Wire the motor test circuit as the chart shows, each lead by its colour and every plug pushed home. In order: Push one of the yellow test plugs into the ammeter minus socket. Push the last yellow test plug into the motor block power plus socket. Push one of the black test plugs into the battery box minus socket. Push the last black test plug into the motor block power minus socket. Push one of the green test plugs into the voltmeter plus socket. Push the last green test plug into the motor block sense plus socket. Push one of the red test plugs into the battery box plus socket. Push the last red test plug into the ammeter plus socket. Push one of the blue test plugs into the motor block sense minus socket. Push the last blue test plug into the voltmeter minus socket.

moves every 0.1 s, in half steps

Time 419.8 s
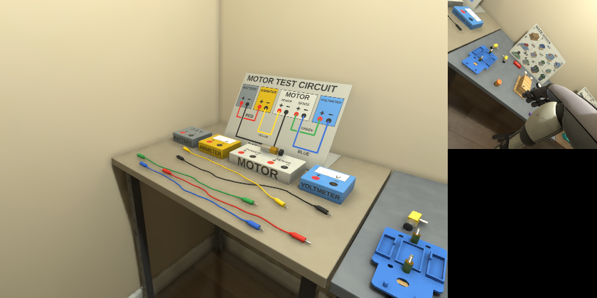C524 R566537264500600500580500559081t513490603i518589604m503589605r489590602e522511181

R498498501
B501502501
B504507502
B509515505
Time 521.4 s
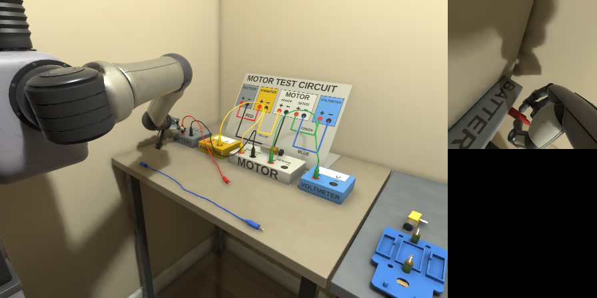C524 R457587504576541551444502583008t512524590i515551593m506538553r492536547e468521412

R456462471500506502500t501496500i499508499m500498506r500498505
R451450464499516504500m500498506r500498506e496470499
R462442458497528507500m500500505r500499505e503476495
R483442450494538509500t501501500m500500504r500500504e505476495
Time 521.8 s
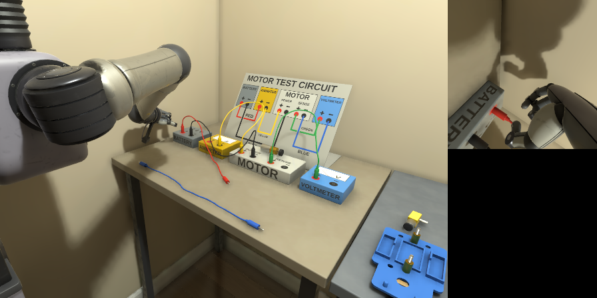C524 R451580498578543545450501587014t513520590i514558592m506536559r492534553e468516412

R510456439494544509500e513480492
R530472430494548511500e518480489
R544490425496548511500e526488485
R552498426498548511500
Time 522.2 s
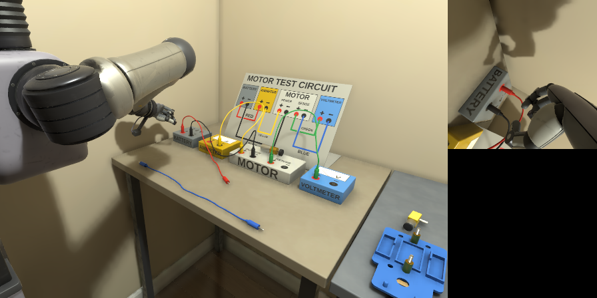C524 R455575487584549522474502596014t514521590i514558592m506536562r492534555e471513410

R554502428498548511500
R554500428498548513500
R554502428500548512500e529488481
R554504426500548512500
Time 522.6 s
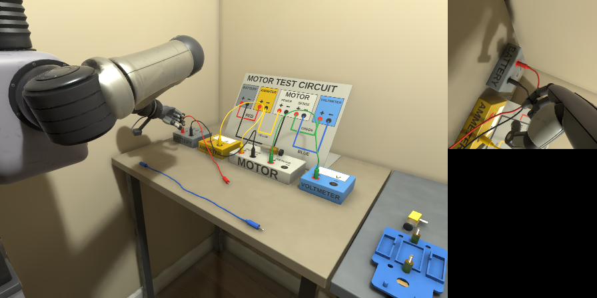C524 R466576473583556496504501600014t514521590i514558592m506536562r492534555e476512407

R554504426502548512500
R556504425502548512500
R556502425502548512500
R556500425502548512500
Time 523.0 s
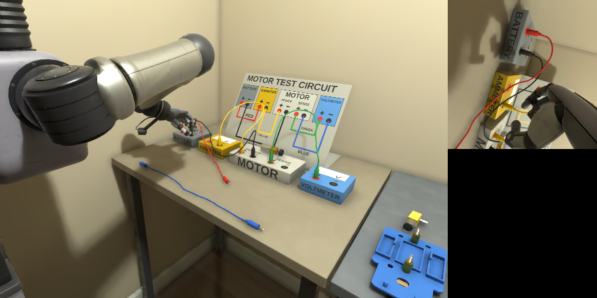C524 R475577460575562475531502595014t514521590i514558592m506536562r492534555e482511403

R554498426504548511500
R554498426506548509500
R554500428506548509500e531480466
R556500427506548509500e526472465
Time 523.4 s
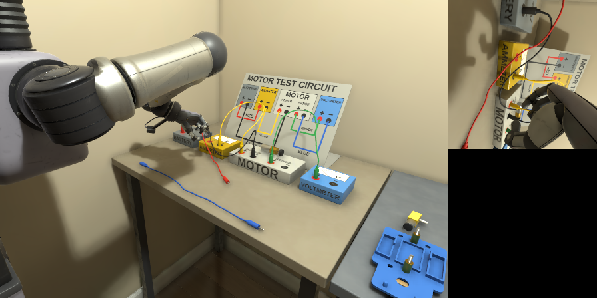C524 R483577449563567460552501585014t514521590i514558592m506536562r492534555e488510397

R556500427508548509500e522464464
R554502428508548509500e526472461
R554508426510548508500
R552514426509548506500e531486456
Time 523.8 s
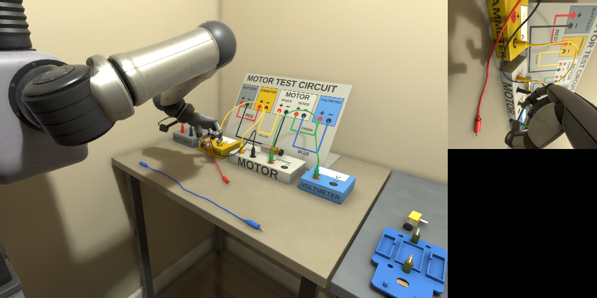C524 R494578434544573447576501565014t514521590i514558592m506536562r492534555e493505391

R550524426509548506500e526494463
R545534435509546506500e525504467
R535550447509542505500
R524564461509536503500
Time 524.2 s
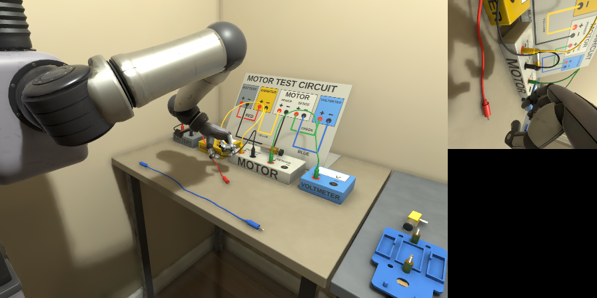C524 R501585424527577442590501543014t514521590i514558592m506536562r492534555e498506385

R512566478506526501500
R504558489
R499538496
hold
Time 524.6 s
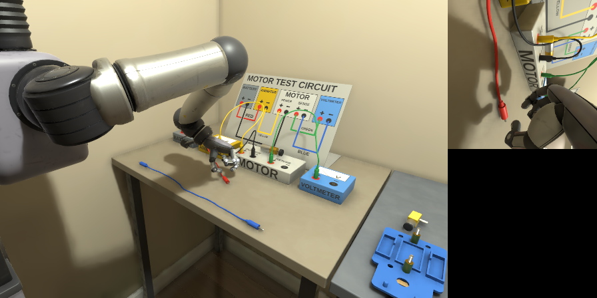C524 R502594422522578441594501535014t514521590i514558592m506536562r492534555e499512386

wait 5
R498498502
hold
hold
hold
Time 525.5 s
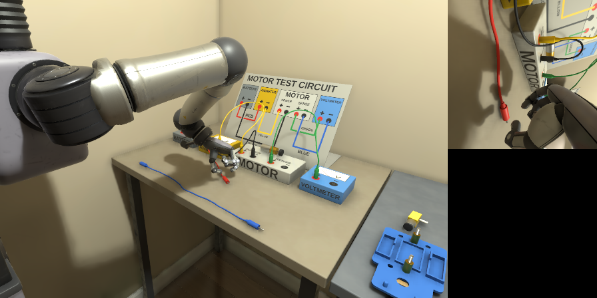C524 R502594422522578441593501536014t514521590i514558592m506536562r492534555e498512387

R496508499502494500500
R494520499502490500500
R496528499
R496530501
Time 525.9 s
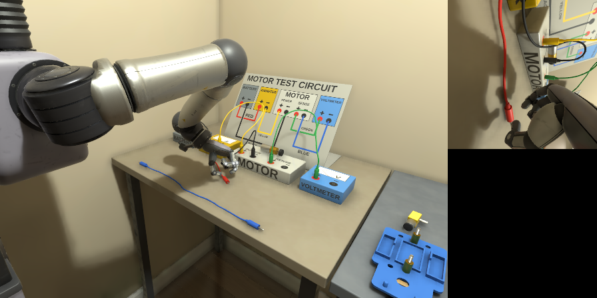C524 R501597422524579443592500539014t514521590i514558592m506536562r492534555e498513387

R498526500
R498518500
R498512500
hold
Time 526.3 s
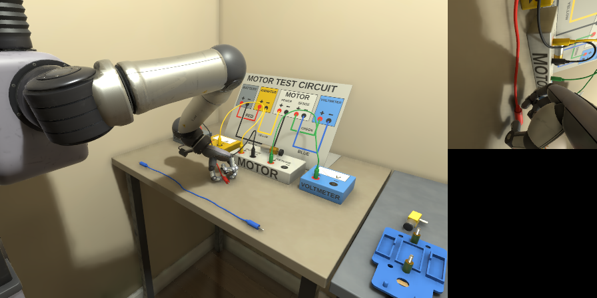C524 R501601422524579443592500540014t514521590i514558592m506536562r492534555e498516388

R498504500
hold
hold
R498498500t500504500i500496500
Rt500505500i500495500
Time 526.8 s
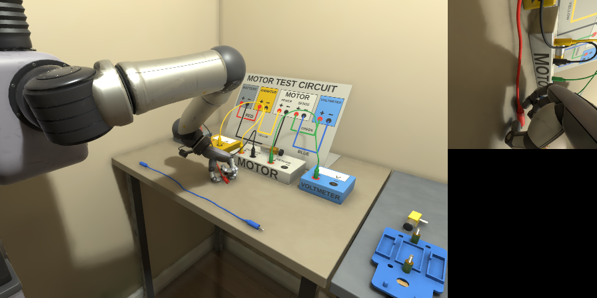C524 R501601422524579443592500540013t514521590i514558591m506536562r492534555e498516389

R498496500
Ri501495500
Ri501495500
Rt501501500i501495500
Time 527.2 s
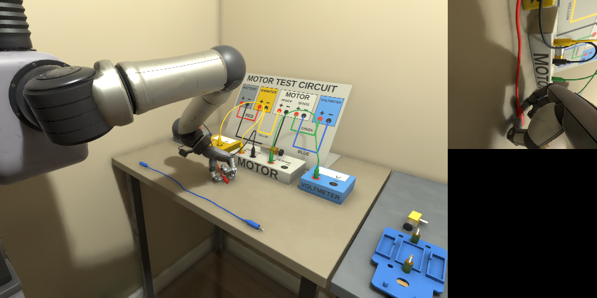C524 R501601422524579443592500540005t514526590i515551592m506536562r492534555e498516388

Rt500502500i500495500
Rt500503500i500495500
Rt500501499i500498499
Rt501506497i501494496m500500498r500500499
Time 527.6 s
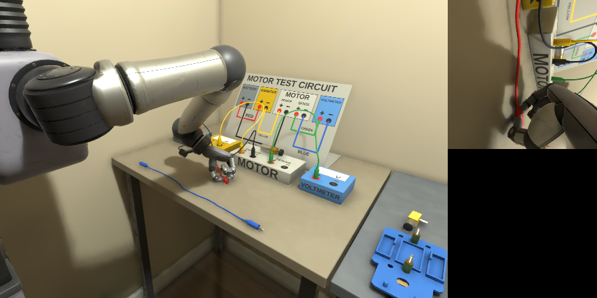C524 R501601422524579443592500540003t514527591i515548592m506536562r492534555e498516388

Rt502511494i503489492m500500497r500500497
Rt502513493i503488492
Rt502515493i503486492m500500497
Rm500500497r500500498
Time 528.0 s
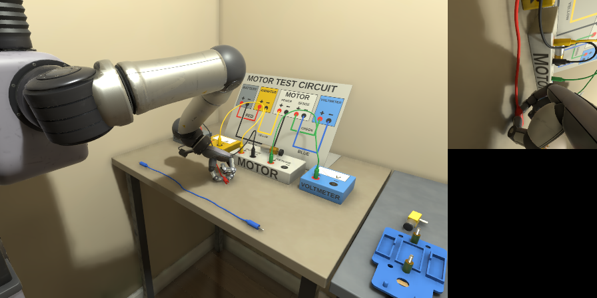C524 R501601422524579443592500540003t515527590i515548591m506536559r492534553e498516388

Rr500500498
R500492500m500500497r500500498
R498478500
R496462501504502501500t501515492i503486491m500500497r500500498
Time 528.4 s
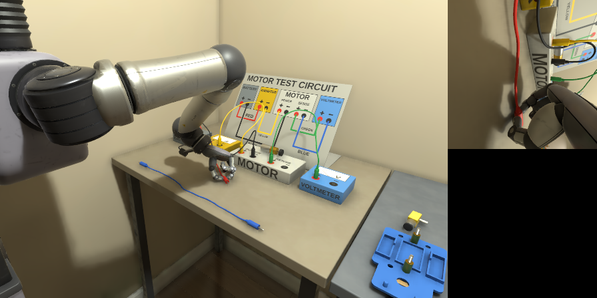C524 R501600422524579443592500540002t515527591i515547592m506536556r492534550e498515388

R490448504511506504500
R487440506519514507500
R484438511526520510500m500501499r500501498
R478442516532524511500
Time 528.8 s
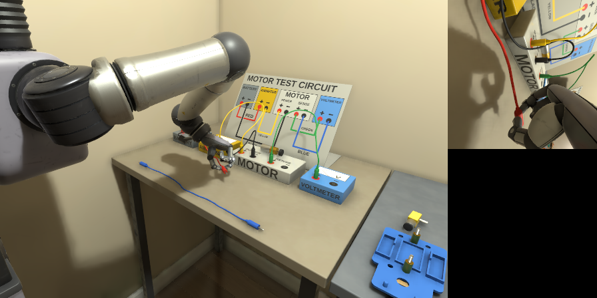C524 R499591423518584449594500534002t514527591i516547592m506536553r492534548e500509384

R474450523536526510500e511484472
R468458528536528508500
R463462533538528508500t502515492m500501500r500501500
R460468536538528506500
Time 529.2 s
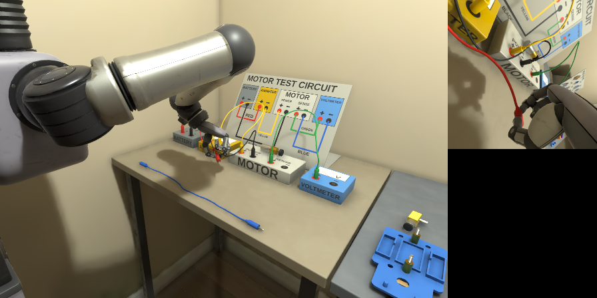C524 R495584427508593464598500521003t514527591i516547592m506537553r492535547e501507380

R458470538537526504500
R456474538537526504500
R456476540539526501500
R456480540538528499500
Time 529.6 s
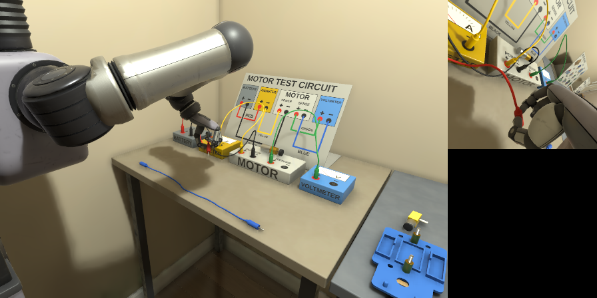C524 R487579435500599487600500504003t514527591i516547592m506538553r492536547e500506381

R456482540538528499500
R457482542538526497500
R459482544540526495500
R462482547539526493500
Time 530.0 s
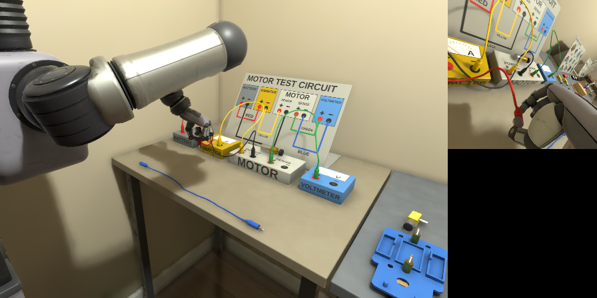C524 R480577443501600510599500488003t514527591i516547592m506538553r492536547e497505385

R466482549539528493500e476508537
R472484552537528491500e476512537
R481486554537526489500
R492490556536526488500
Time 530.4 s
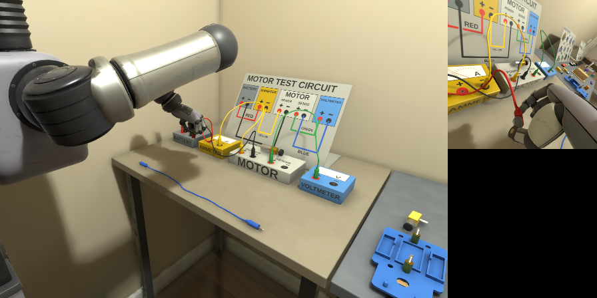C524 R476574452509595530596500472003t514527591i516547592m506538553r492536547e493507391

R500492559536526486500
R510494559536526484500
R518496558536528484500
R526500556535528482500
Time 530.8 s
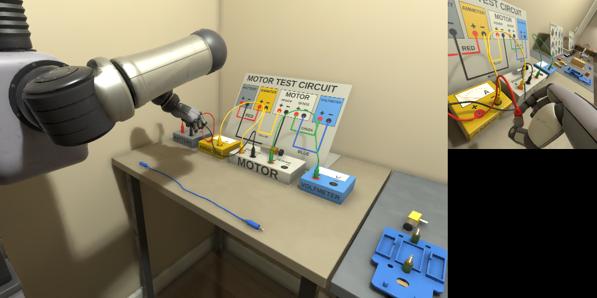C524 R477573462522586547590500457003t514527591i516547592m506538553r492536547e488509398

R530502554535526482500
R529504552535526480500
R529510550533526478500
R527518548529526479500
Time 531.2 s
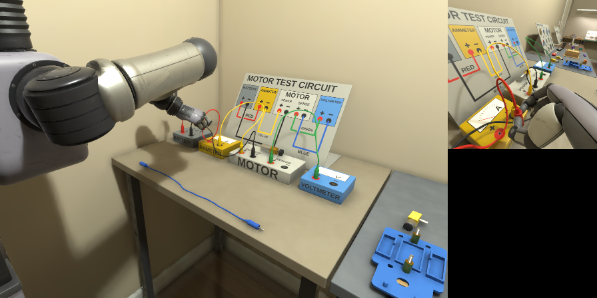C524 R482573471537574557584500445003t514527591i516547592m506538553r492536547e482513403

R524530543525522479500
R520538535518516485500
R514542524
R508534513
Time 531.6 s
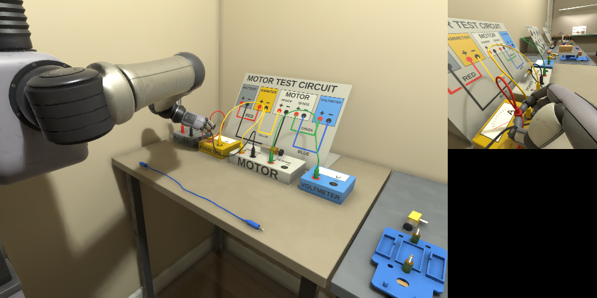C524 R487579479552561560576500435003t514527591i516547592m506538553r492536547e475521409

R503522504
R500508500502500500500
hold
hold
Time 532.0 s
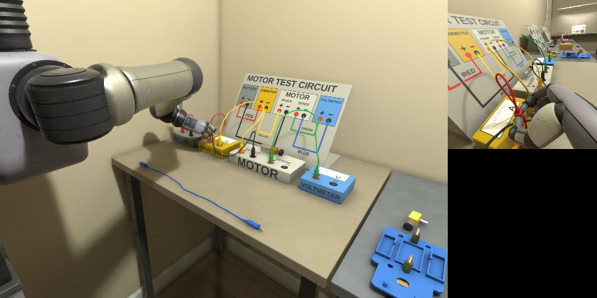C524 R488582479552560561576500435003t514527591i516547592m506538553r492536547e475524409

hold
R497504496504500501500
R495510495507500505500
R495514495
R497514496
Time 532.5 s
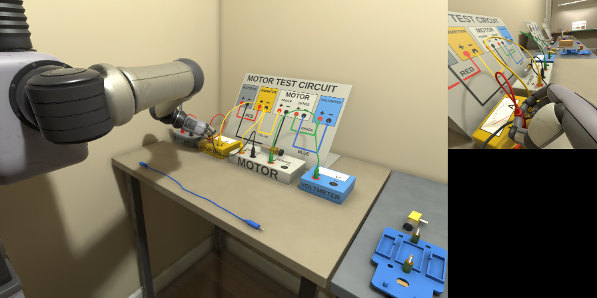C524 R487583479551559562576503435003t514527591i516547592m506538553r492536547e475524409

R500512498
R500510498
R500512498
R498512498
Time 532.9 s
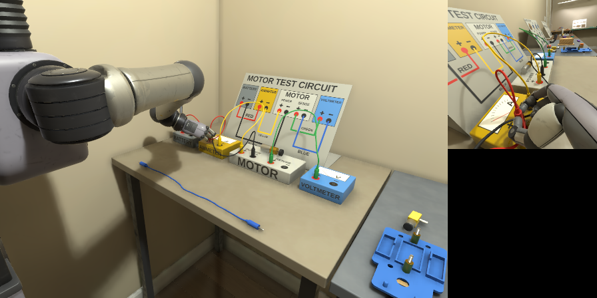C524 R487585479551559563576504435003t514527591i516547592m506538553r492536547e475525409

hold
R498506498
hold
hold
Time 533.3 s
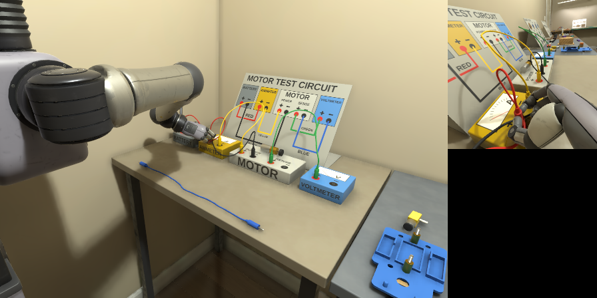C524 R487586479551559563576504435003t514527591i516547592m506538553r492536547e475526409

hold
Rt503517490i503485489
R498508500t503520488i504483486
R498516500i504482486
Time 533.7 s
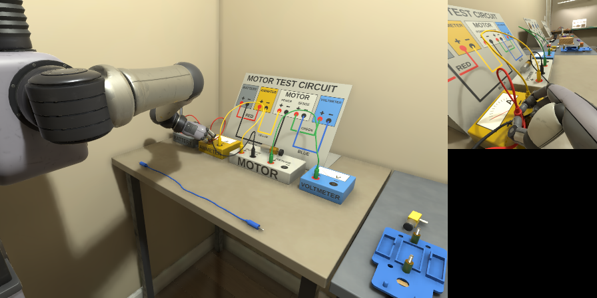C524 R487587478551559563576504435003t515527591i516547592m506538553r492536547e475526409

R496522501t503521487i504481486
R496524503t502522487i504482487
R496524503
hold
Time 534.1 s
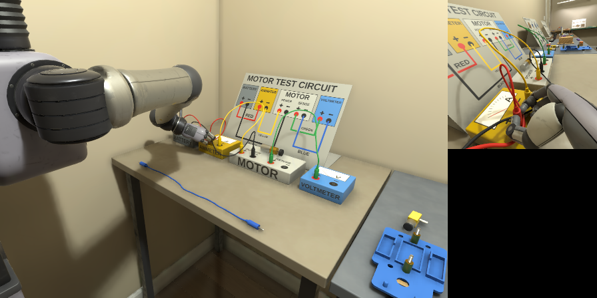C524 R487589478551559563575504434003t518527591i516547591m506538553r492536547e474528409

R498516502
R498518502
hold
hold
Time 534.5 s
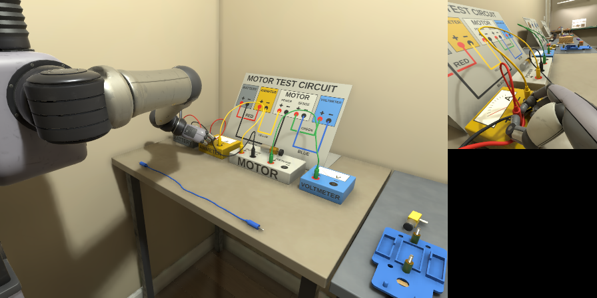C524 R487589478552558563576504435003t518527591i516546591m506538553r492536547e474528409

hold
R501508504
R501502504t500521487i504482488
R501498504t498516491i502488492m500499502r500500501
R501496504t497504498i500501499m500498506r500499504
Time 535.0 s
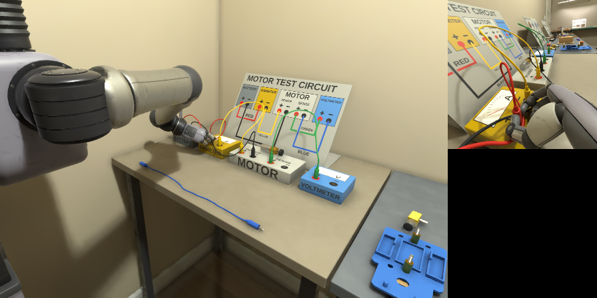C524 R487589478551559562576504435003t518527591i516547591m506537554r492536548e474528409

R501494504t496495500i499510500m499500507r500500506
R498492500t496493500i498512500m499501506r500498507
R489486486t497492501i498511501m500500505r500499504
R477478472502498500500t498496500i499505501r500499503
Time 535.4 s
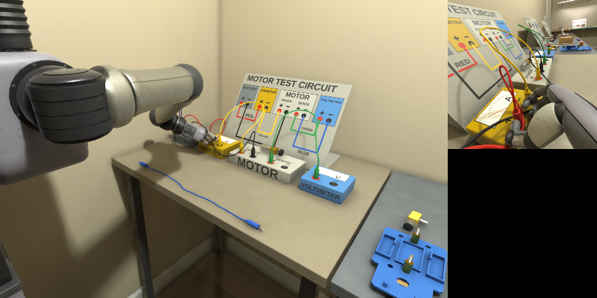C524 R487588478551559562576504435014t514521591i514558591m505537561r492534554e475527409

R464472460500492500500t500499499i500501500
R459472452496482503500t500501499i500499500
R458478455492470503500
R456486459491462506500
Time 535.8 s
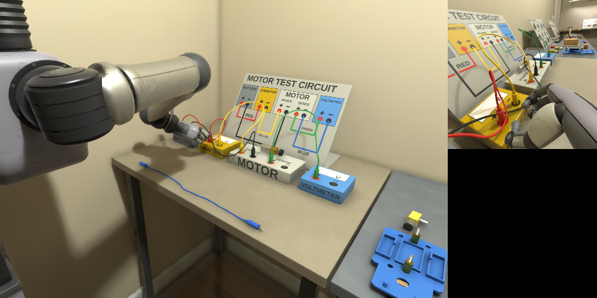C524 R480584470542561567583504444014t514520590i514558591m506536563r492534556e479521406

R455494465489456506500
R454498468489454504500
R450502470489452504500
R450502470489452504500
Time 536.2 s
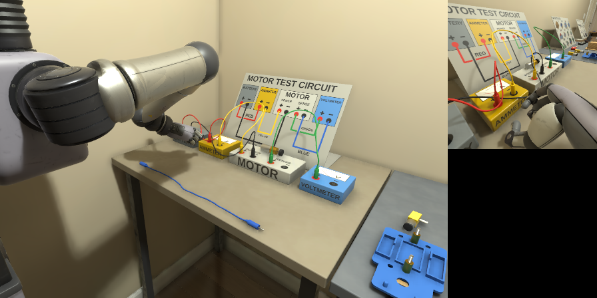C524 R471584465522566571595503468014t514521590i514558591m506536563r492534556e484515402

R450502472486452502500
R451504474486452502500
R451504474486452500500
R449504474488452500500
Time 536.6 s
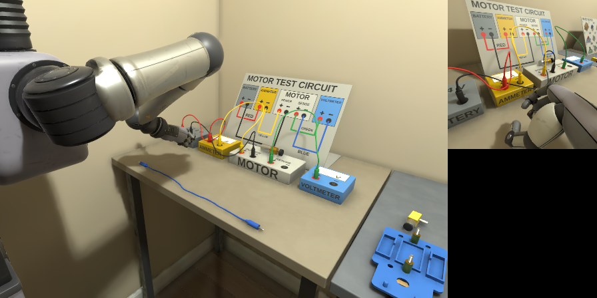C524 R463585461502572569600502495014t514521590i514558591m506536563r492534556e487510399

R449504474487452498500
R449506474487452498500
R449504476487450498500
R449504476487450496500
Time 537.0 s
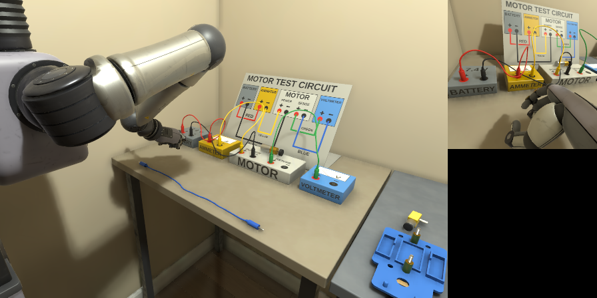C524 R455586457486576563598502519014t514521590i514558591m506536563r492534556e488506397

R449504476487452496500
R449506476489452494500
R449504476489452494500
R451506476489452494500
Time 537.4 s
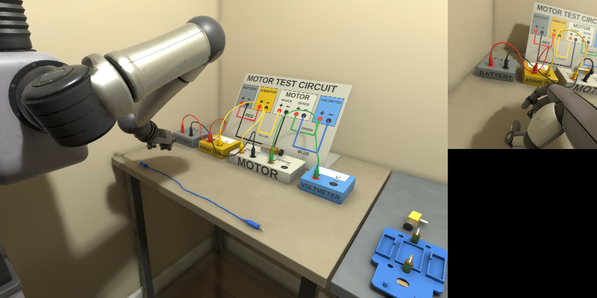C524 R445587452471581550587501549014t514521590i514558591m506536563r492534556e487503395

R451506476491452494500e499486494
R449508476490452492500e498490498
R449514476492454491500
R451520478493460493500
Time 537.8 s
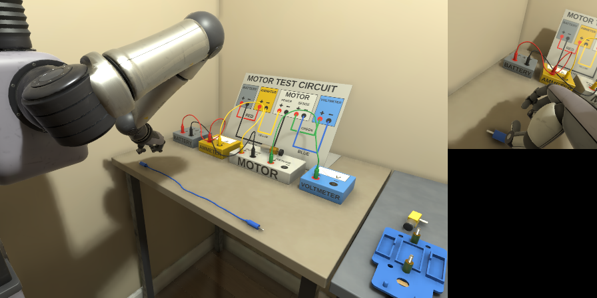C524 R437589447463585537571500570014t514521590i514558591m506536563r492534556e487501395

R460530481495472495500
R469536485
R480530491
hold
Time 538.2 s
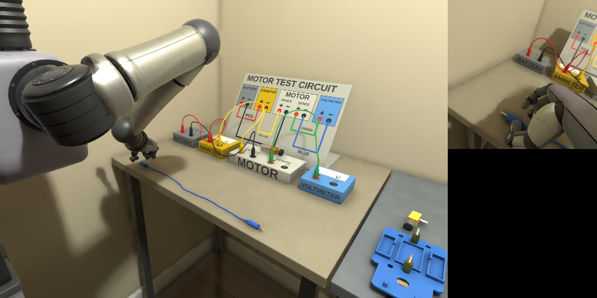C524 R432594445461587532564500577014t514521590i514558591m506536563r492534556e485504398

hold
hold
hold
R505514507
R511528514500498500500
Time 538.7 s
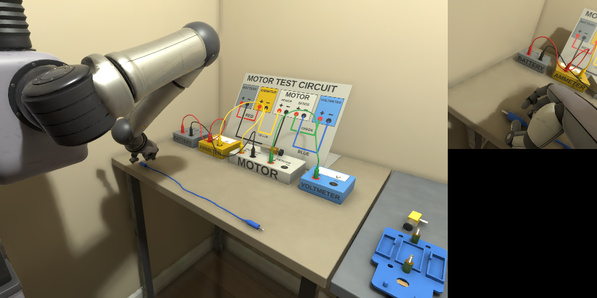C524 R432595445461586532564500577014t514521590i514558591m506536563r492534556e485505399

R511536514
R505534507
R501526504
R498520500
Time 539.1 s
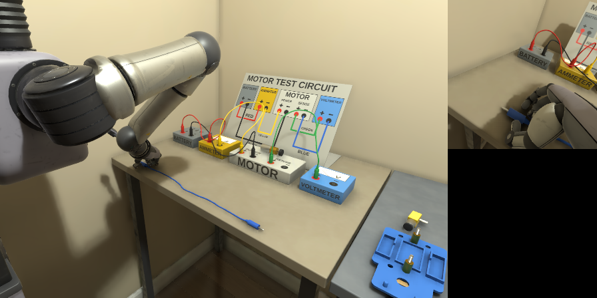C524 R433601447461586532564500577014t514521590i514558591m506536563r492534556e485510400

R500514500
hold
R500504500
hold
Rt500504500i500495500
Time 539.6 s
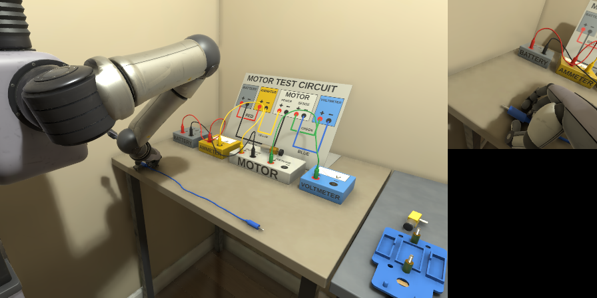C524 R434602447461586532564500577014t514521590i514558591m506536563r492534556e485511401

hold
hold
Rt500503500i501496500
R500500500i501496501
